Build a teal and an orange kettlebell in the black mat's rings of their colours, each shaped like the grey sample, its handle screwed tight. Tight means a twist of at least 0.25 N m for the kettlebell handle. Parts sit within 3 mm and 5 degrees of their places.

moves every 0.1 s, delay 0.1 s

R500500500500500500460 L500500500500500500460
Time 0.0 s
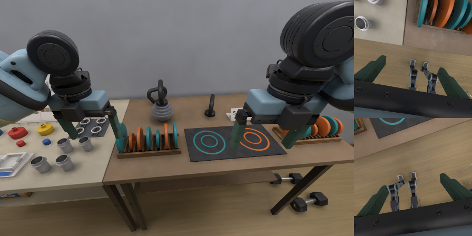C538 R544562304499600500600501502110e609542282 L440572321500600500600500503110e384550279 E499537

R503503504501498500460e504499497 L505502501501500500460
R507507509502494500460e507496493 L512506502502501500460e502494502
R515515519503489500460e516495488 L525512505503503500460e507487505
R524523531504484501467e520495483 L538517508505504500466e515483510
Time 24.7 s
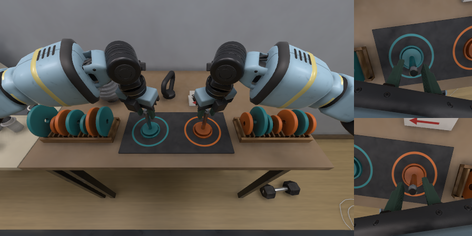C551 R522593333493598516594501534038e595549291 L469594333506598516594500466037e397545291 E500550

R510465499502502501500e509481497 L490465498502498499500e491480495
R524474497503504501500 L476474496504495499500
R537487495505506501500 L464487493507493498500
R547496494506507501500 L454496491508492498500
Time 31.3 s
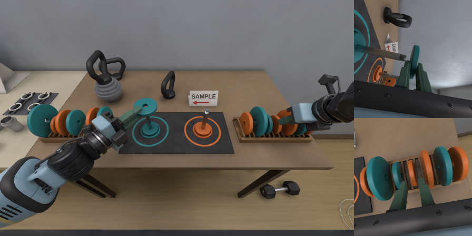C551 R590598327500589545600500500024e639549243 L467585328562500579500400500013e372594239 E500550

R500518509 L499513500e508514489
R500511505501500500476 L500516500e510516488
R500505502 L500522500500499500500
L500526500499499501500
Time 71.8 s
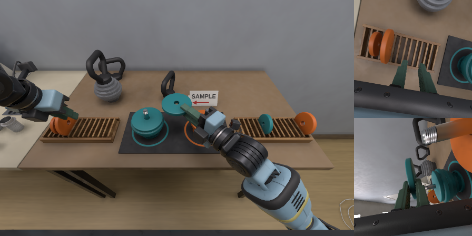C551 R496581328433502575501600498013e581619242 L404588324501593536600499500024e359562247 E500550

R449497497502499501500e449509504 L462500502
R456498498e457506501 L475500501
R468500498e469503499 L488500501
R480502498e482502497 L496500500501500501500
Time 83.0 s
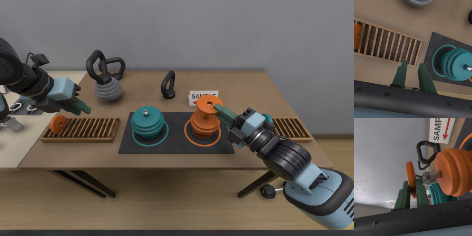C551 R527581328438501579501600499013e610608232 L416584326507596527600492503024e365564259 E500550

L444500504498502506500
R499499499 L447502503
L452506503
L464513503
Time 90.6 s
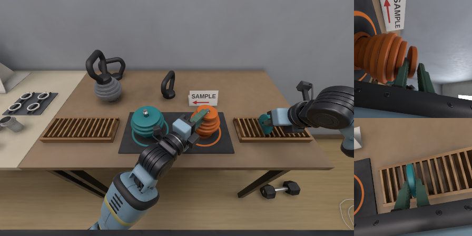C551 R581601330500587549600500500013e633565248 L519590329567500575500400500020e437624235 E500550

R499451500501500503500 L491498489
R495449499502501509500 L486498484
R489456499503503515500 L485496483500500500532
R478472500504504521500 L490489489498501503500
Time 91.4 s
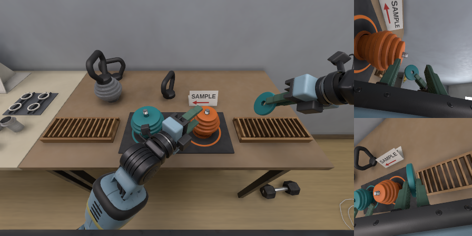C551 R564577330465574557589546495013e633565248 L511582323568516572516402507051e430621246 E500550

R447502498504504527500e491526501 L459497512489506531500
R446502499505504527500e486531503 L451501514491507530500
R446502498505504527500e480539503 L446501515493507527500
R446501497505504528500 L444501516494507525500
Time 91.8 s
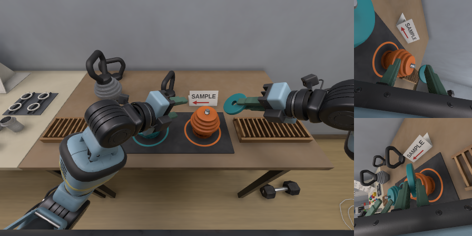C551 R541578329443552564563577494013e627579249 L492580328558554561557420517051e415606268 E500550

R445501497505504528500 L444500516495508525500
R445502498504504527500 L444500516495508525500
R444502498504504527500 L443500516495508525500
R444501498505504525500 L444500516495508525500e462457511
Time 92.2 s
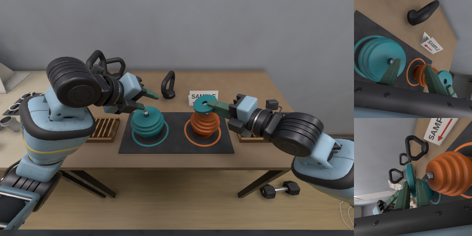C551 R517579329433522570527596496013e605605247 L468580335540577550584448514051e400590276 E500550

R444501498504504521500 L444500516496507525500e457449508
R444500498503502513500 L442500516496507524500e462450503
R445500498502501506500 L443500516495507523500e472459500
R448498498501500503500 L444499516496506519500e480472496
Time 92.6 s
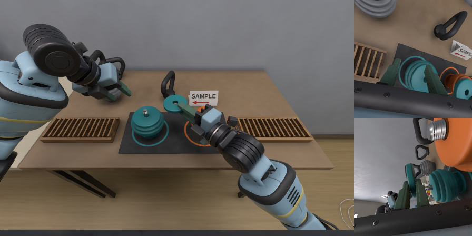C551 R493580329433501574502600499013e576620243 L442580342513590541598483505051e384570278 E500550

R452499498 L445500516498504513500e482483492
R463500498 L445500516499502507500
R475503498 L446500515
R487503499 L449499514
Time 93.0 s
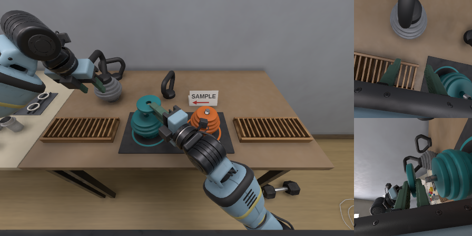C551 R475581328433501574500600499013e559622243 L418580349500593537600500500051e377564273 E500550

R496503499 L454500513
R500502499 L465501510
R500501500 L477501507
R500500500501500501500 L489501503
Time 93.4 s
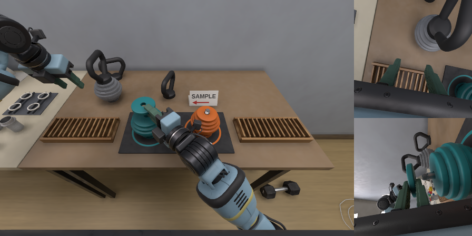C551 R473582328433501574500600499013e559622242 L400580354501593537600499500051e373562269 E500550

L497500501
hold
L500500500500500501500
hold
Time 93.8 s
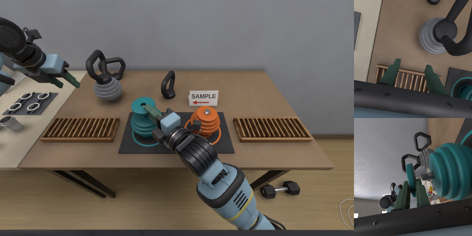C551 R473583328433500574500600500013e559622242 L398580354500593537600500500051e373562269 E500550

hold
R500502500 L501500499498506500500
R500506501 L502501499496513500500
R500509501e505500498 L502503498493522501500
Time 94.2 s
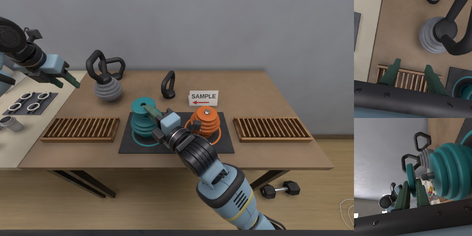C551 R473584329433500574500600500013e559622242 L398580354502594535600500494051e373562270 E500550

R500510500 L502504497491530503500
R500509500 L501503497490533504500
R500508500 L501503496490534505500
R500506500501500500500 L500503497491535506500
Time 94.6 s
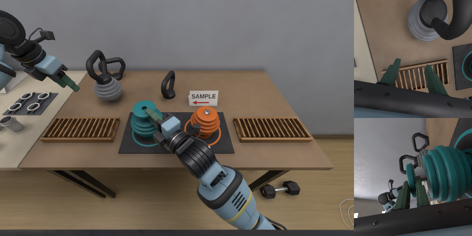C551 R473588329433500574500600500013e560623240 L399582353510598519587500451051e377558275 E500550

R500501500501500501515 L499503497492535508500e510487512
R500500500500500501506 L498503497493533509500e507483509
R500501500500500500500 L498502498494530508500
L498502499496522506500e504491505
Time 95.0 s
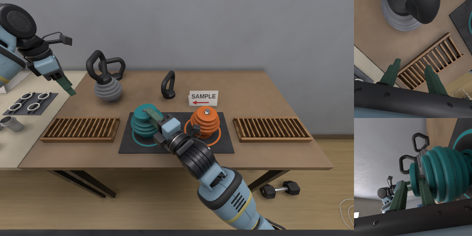C551 R473589329433500574499600500019e560623240 L399584352504600503552500414051e381553280 E500550

L499501500499512504500
L499500500500505502500
R500501499
R504501495
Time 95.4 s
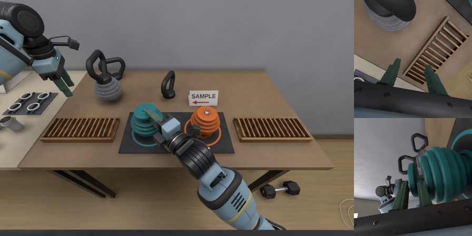C551 R473589329433500574500600500019e560623240 L398584352500600500536500407051e381551280 E500550

R509500489
R514500484
R516497484500500500533
R514490490498499498500
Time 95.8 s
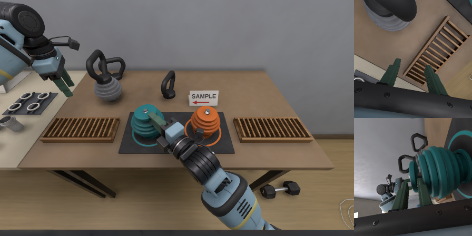C551 R478589324433499574499600501019e565624235 L398584352500600500537500407051e381551280 E500550

R512484497495499494500
R514483501489497486500e515485540
R519488502484496480500e519475556
R524494502481495475500
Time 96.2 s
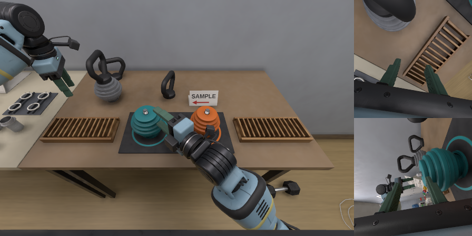C551 R484582322432518571514598489052e572618250 L398584352500600500537500407051e381551280 E500550

R526500502480493473500
R526500502482492474500
R527500502484493476500
R527501502485493478500
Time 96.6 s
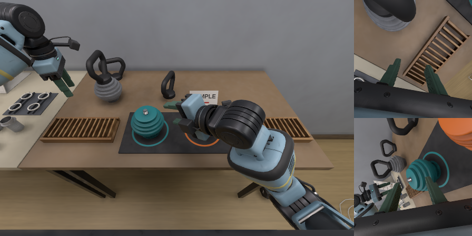C551 R495582323441560554551580468052e576602272 L398584352500600500537500407051e381551280 E500550

R527501502485493479500e512461532
R527500502486492479500e519454531
R527500503486493479500e519451528
R526500502486493479500e515451523
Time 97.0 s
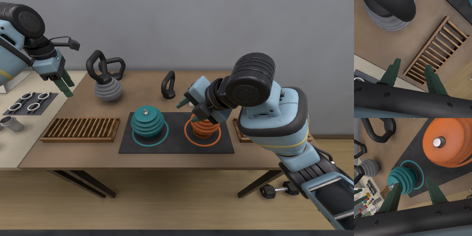C551 R507582324459585532576551461052e583584285 L398584352500600500537500407051e381551280 E500550

R526500502486493479500e511453519
R523500502486493480500e505455517
R517500501486493481500e498458515
R511499501489494484500e494465512
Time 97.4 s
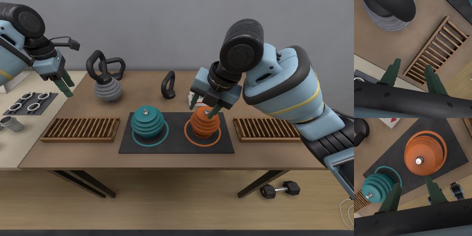C551 R517582324486599510591517463052e585564292 L398584352500600500537500407051e381551280 E500550

R506499500493496489500e494474508
R502500500497498494500e497484504
hold
R500501500500500500500e502496500
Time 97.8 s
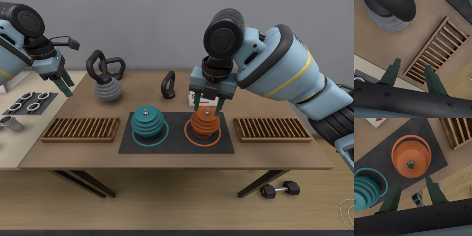C551 R519581325500600500594500467052e584556295 L398584352500600500537500407051e381551280 E500550

hold
hold
hold
B503500500
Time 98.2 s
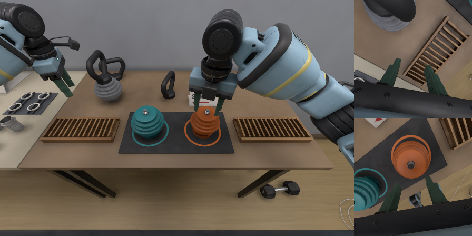C551 R519582325500600500594500467052e585555295 L398584352500600500537500407051e381551280 E500550

B512502500
B525504500
B538506500
B548508500
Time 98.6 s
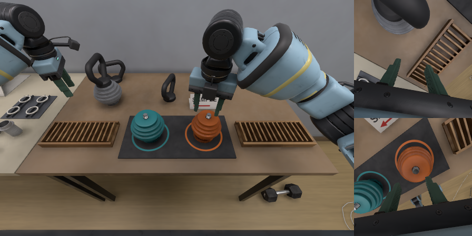C550 R519581325500600501594500467052e585556295 L398584352500600500537500407051e381551281 E500550

B555509500
B559509500
B561509500
B560510500
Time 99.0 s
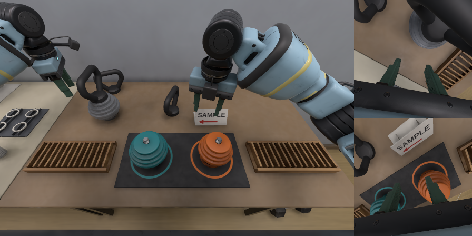C551 R519582325500600500594500467052e585555295 L398584352500600500537500407051e381551280 E500550

B556509500
B549508500
B539506500
R500499498500500500500 B528504500
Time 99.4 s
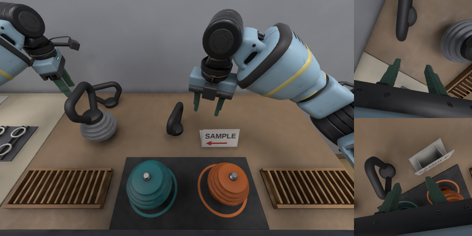C551 R519582324500600500594500467052e585555294 L398584352500600500537500407051e381551280 E500550

B515502500
hold
hold
hold
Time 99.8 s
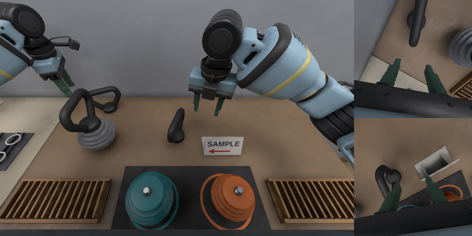C551 R519582325500600500594500467052e584555295 L398584352500600500537500407051e381551281 E500550

hold
hold
hold
hold
